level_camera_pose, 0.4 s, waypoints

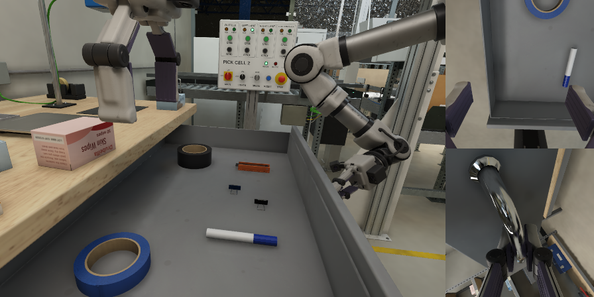R 261 279 491, -81 38 -45, 45 89 -7, 10. L -71 47 237, 0 100 0, 13 0 99, 96. Camera 325, 1 33 94, 100 -4 0
R565570373419538455545589493010 L482512309500600500513500599096

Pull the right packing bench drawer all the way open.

R568570372420539455546589494000
